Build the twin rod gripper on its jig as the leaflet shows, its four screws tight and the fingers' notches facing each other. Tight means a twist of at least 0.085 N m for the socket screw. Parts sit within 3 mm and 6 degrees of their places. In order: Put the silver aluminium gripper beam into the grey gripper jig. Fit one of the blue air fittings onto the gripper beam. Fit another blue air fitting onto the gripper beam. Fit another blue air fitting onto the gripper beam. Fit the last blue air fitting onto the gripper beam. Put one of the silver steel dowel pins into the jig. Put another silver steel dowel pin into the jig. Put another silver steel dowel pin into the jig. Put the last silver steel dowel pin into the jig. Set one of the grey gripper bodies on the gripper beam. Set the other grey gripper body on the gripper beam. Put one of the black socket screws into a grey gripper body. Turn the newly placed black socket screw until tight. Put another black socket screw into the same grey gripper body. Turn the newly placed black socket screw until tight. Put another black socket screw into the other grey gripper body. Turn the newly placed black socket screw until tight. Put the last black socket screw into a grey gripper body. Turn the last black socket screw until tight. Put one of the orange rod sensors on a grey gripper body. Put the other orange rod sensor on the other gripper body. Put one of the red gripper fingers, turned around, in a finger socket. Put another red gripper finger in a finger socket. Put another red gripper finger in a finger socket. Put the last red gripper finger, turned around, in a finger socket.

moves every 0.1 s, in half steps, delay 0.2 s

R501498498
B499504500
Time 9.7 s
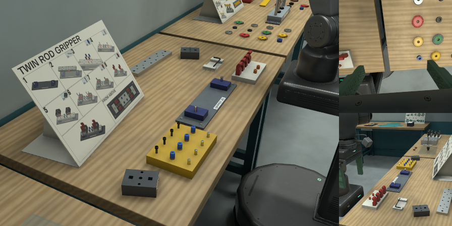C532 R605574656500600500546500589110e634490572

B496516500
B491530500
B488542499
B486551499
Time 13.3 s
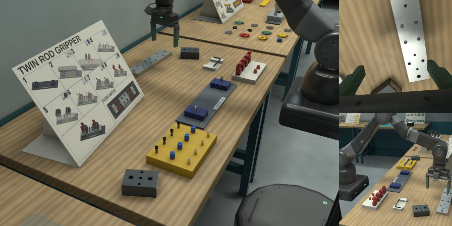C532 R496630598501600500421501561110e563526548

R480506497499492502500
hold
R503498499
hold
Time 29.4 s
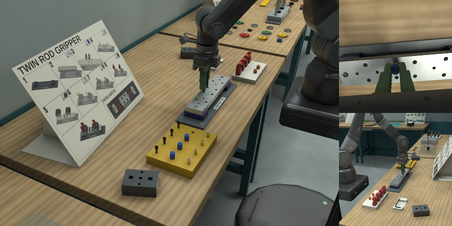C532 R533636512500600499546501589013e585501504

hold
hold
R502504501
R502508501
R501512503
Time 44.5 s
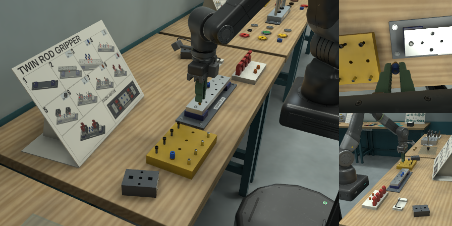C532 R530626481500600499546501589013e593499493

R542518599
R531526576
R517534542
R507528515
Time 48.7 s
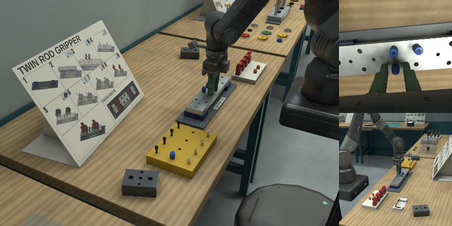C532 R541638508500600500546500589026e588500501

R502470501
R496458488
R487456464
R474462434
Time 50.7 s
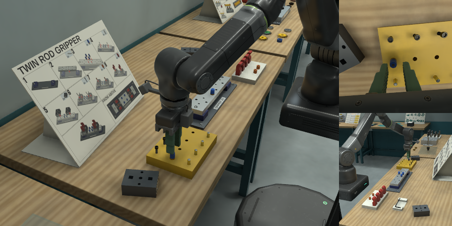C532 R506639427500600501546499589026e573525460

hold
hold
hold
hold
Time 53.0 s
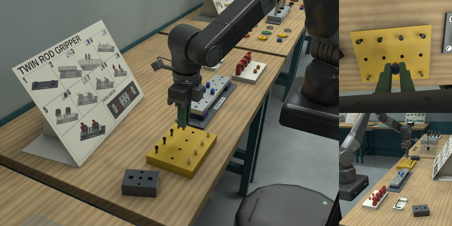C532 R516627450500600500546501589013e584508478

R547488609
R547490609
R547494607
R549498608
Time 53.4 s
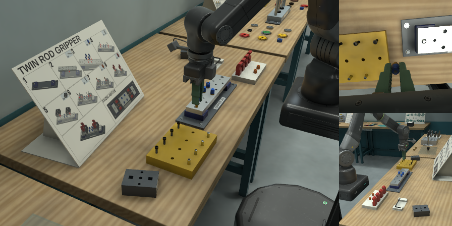C532 R527624474500600500546500589013e592500490

R547504609
R547508609
R545516602
R540526592
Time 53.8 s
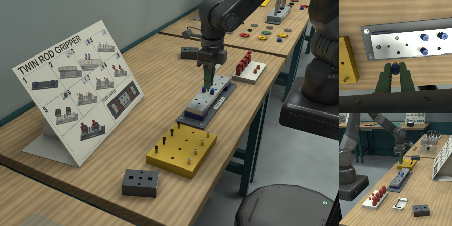C532 R537625498500600499546501589013e598496501

R529534569
R515538537
R504530512
hold
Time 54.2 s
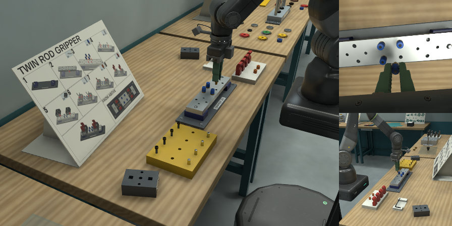C532 R545631516500600500546500589013e595496506

R502502501
hold
hold
R502502501
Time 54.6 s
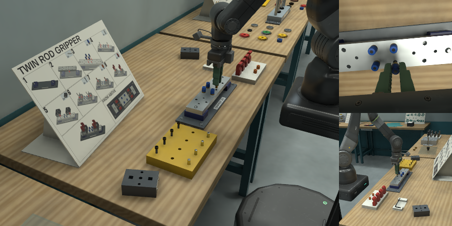C532 R545634516500600500546500589013e594497506

R502506501
R500506500
R500506500
R502504501
R502504501
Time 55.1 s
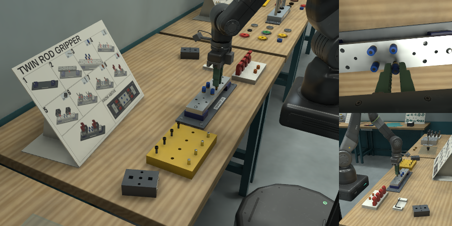C532 R545635516500600500546500589013e593498506

R502506501
R502506501
hold
hold
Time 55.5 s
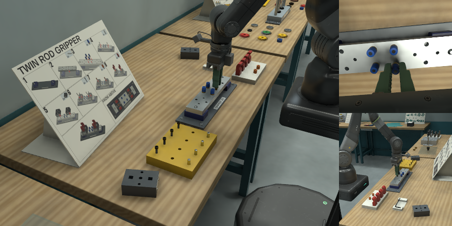C532 R545636516500600500546500589013e591498506

hold
R502504501
R502508501
R501512503
R501514503
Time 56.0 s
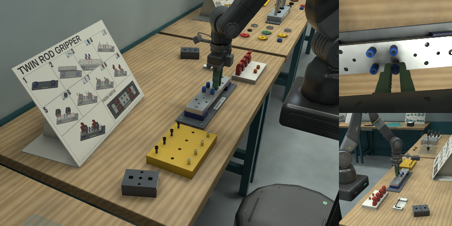C532 R545637516500600500546500589013e590499506

R502518501
R502524501
hold
hold
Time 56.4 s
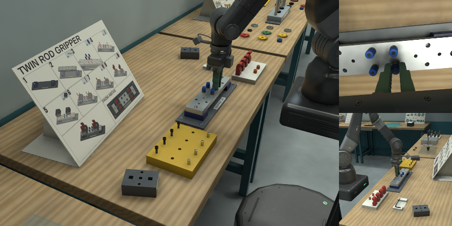C532 R545638516500600500546500589013e589499505

hold
R501510503
R501504503
R502498501
R502494501
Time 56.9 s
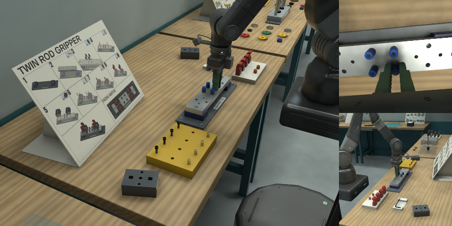C532 R545639516500600500546500589013e589499506

hold
hold
R501494503500500500510
hold
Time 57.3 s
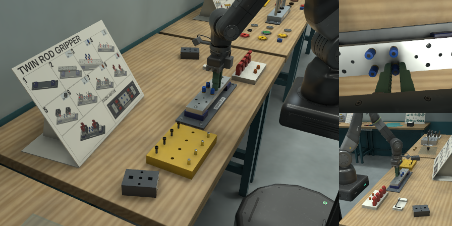C532 R545639516500600500546500589013e589499506

hold
hold
R502496501
R503482499
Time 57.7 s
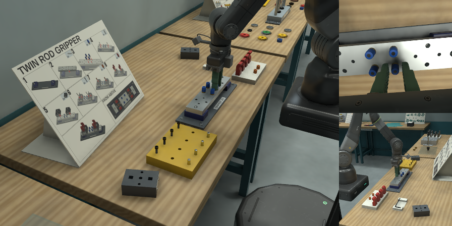C532 R545638516500600500546500589023e590499506

R502464494
R497458472
R491464442
R485476410
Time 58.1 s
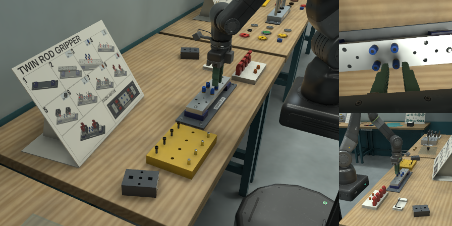C532 R544631514500600500546500589023e596496505

R479486391
R479498383
R478504380
R478510380
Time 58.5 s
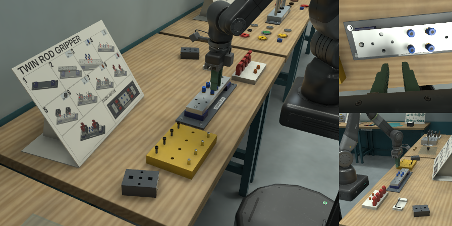C532 R540628494500600501546499589023e598496499

R478514380
R481522385
R482530394
R485538421
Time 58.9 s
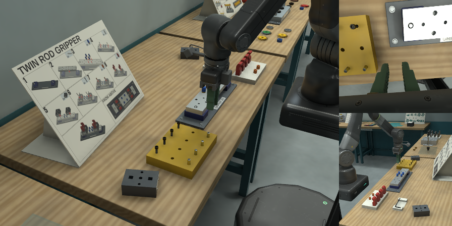C532 R535630468500600501546499589023e593500486

R492544451
R495542479
R499534496
R502520501
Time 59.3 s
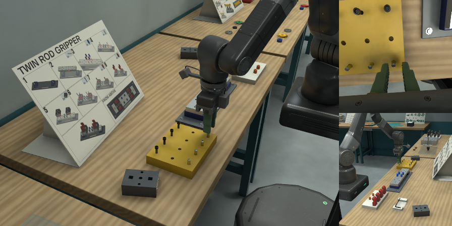C532 R532639452500600501546499589023e587508474

hold
hold
hold
R501498503500500500477
hold
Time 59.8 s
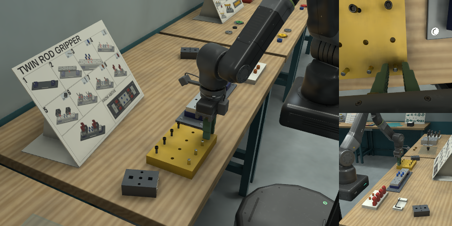C532 R532643452500600500546500589023e585510472

hold
hold
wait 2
R501490503
R501472503
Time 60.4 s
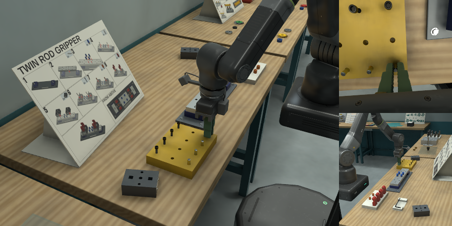C532 R532643452500600500546500589007e585510472

R499460521
R495456551
R491462581
R487468605
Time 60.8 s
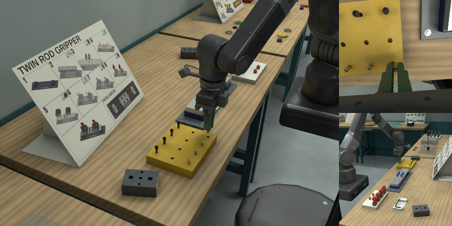C532 R532635457500600500546500589007e588506477

R485476617
R484484619
R486492614
R488502602
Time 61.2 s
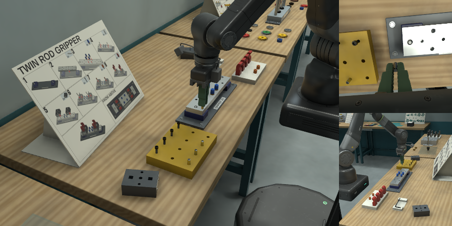C532 R528630482500600499546500589007e589502491

R491514573
R497524539
R499522515
R502510505
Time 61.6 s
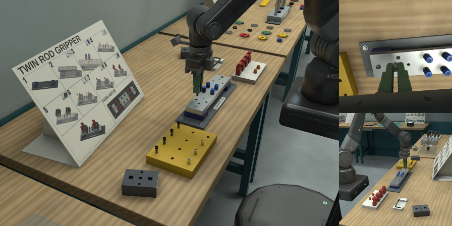C532 R526633498500600500546500589007e585502497

hold
R502498501499502502500
hold
hold
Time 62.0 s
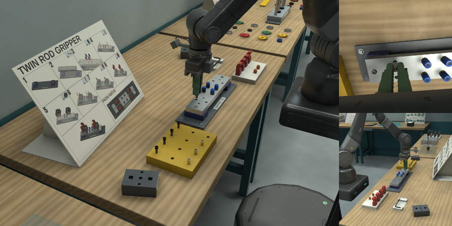C532 R526634499500600500546500589007e584503497

R502502501
R502506501
R502508501
R502506501
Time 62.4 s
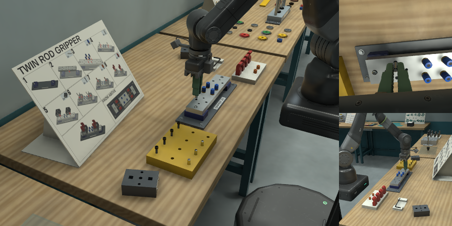C532 R526635499500600500546500589007e583503497

R501504503
R501504503
R502506501
R502508501
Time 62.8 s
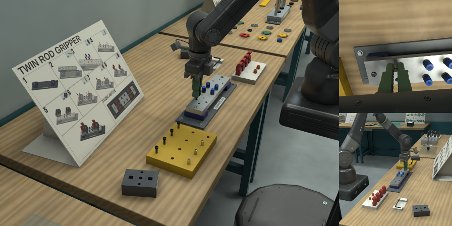C532 R526637499500600500546500589007e582504497

R502510501
R502510501
hold
hold
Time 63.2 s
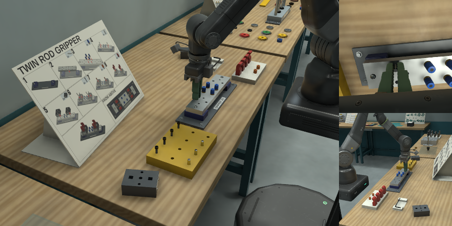C532 R526639499500600500546500589007e580505496

R502502501500500500515
hold
hold
hold
R502494501
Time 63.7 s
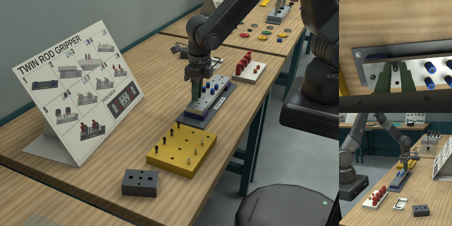C532 R526639499500600500546500589022e580505496

R502478501
R502462494
R504460463
R504466427
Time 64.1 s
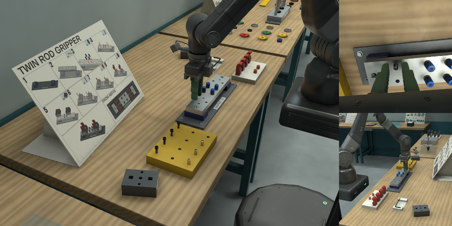C532 R526635498500600500546500589022e583503497

R503480399
R505490383
R505500375
R505508375498498499500
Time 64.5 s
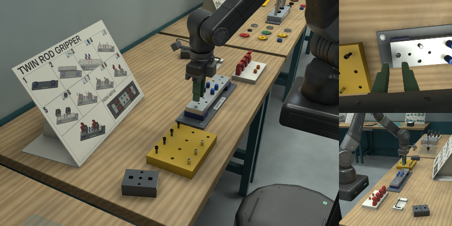C532 R526630477500600501546500589022e588503488

R505516377
R504522385
R503532412
R502540446
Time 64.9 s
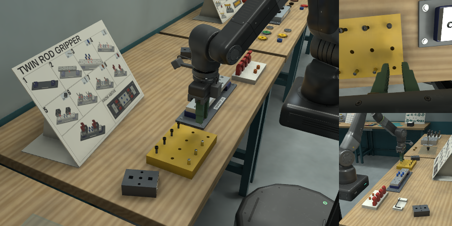C532 R527633453500600500546500589022e587506477

R500540475
R502534494
R501520503
hold
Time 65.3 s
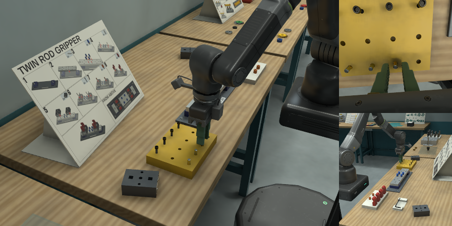C532 R527641442500600500546500589022e584513468

hold
hold
R502498501500500500478
hold
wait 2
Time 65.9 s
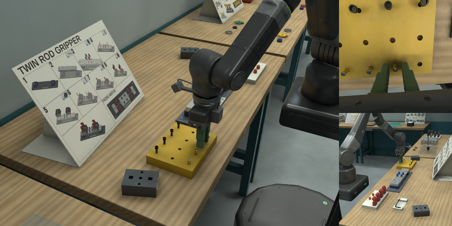C532 R527643442500600500546500589022e583514467

hold
hold
R501490503
R501470504
R503456527
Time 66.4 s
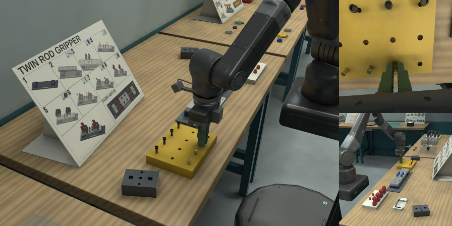C532 R527643442500600500546500589007e583514467

R510452563
R513458596
R517468616
R518476625
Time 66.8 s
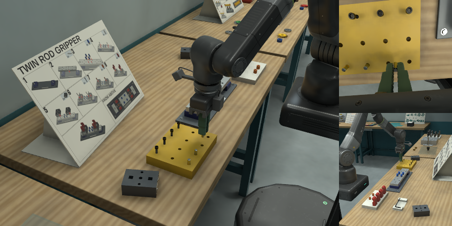C532 R528635448500600500546500589007e587508473

R517484629
R516494624
R516504613
R512516587
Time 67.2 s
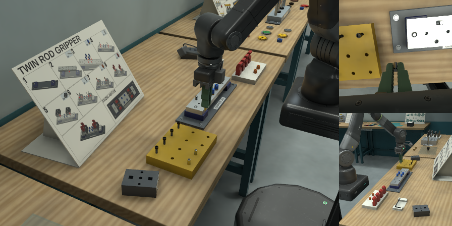C532 R532629479500600499546501589007e592500491

R508528549
R504526520
hold
hold
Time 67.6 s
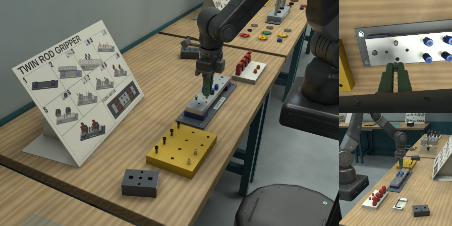C532 R534634494500600500546500589007e589501496

R502500501
hold
R502502501
R504504501
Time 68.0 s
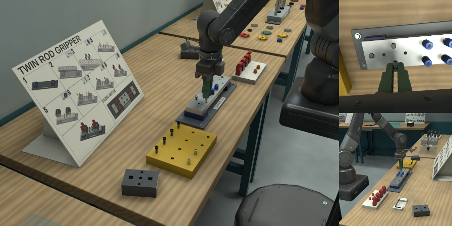C532 R534634494500600500546500589007e588501495

R504506501
R502506501
R502504501
R501504503
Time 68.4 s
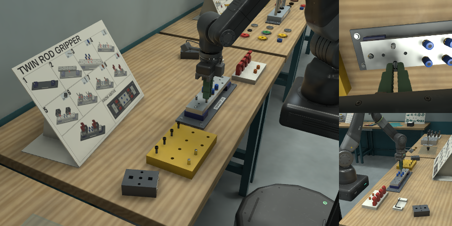C532 R534636494500600500546500589007e587501495

R501506503
R502508501
R502508501
R502510501
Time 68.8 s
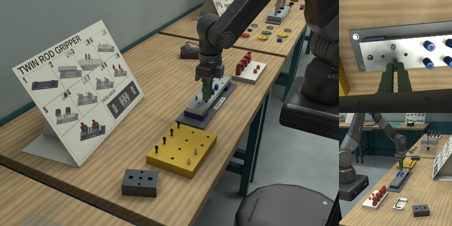C532 R534637494500600500546500589007e586502495

R502508501
hold
hold
R501502503500502500515
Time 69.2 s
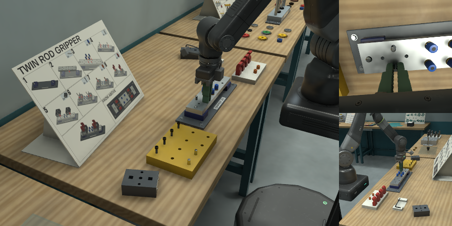C532 R534639494500600500546500589007e585503494

hold
hold
hold
R502500501
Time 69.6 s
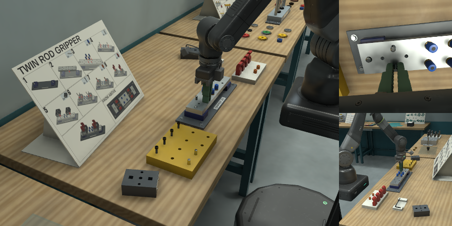C532 R534639494500600500546500589007e585503494

hold
R502488501
R502472501
R499462485
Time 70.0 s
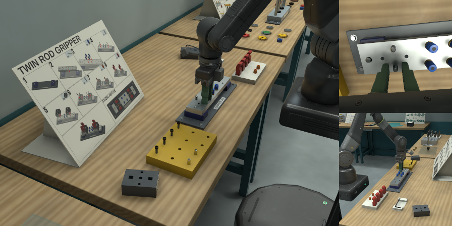C532 R534638494500600500546500589022e585503494

R494460456
R488468426
R482480400
R478490387
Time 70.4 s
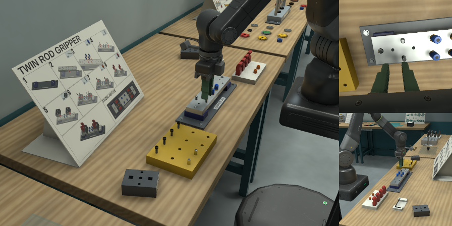C532 R533631485500600500546500589022e591500492

R479498385
R481504385
R481508385
R480514387
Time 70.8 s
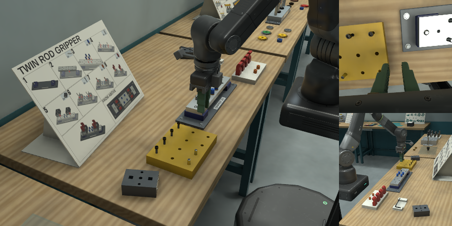C532 R527630459500600501546499589022e588505480

R481522392
R484532412
R489540441
R495540471
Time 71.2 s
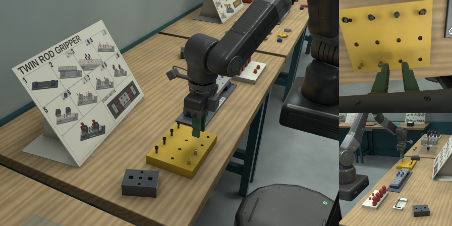C532 R523635436500600501546499589022e584513466

R499536491
R500524500
hold
R501500503
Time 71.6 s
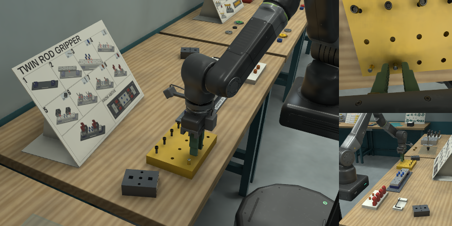C532 R522643432500600500546500589022e580519462

hold
hold
R501498503499498502478
hold
R502498501500500500500
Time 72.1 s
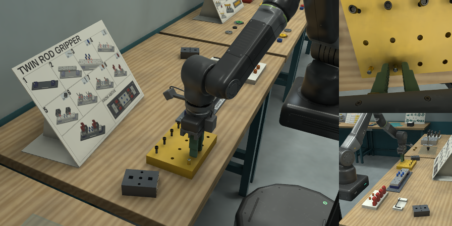C532 R522643432500600500546500589022e580518462

R502500501
hold
hold
R501488503
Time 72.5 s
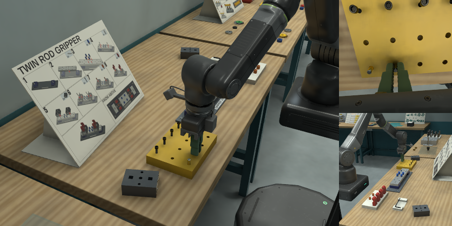C532 R522643432500600500546500589007e580518462

R503470503
R507454523
R513446555
R519448585
R523458605
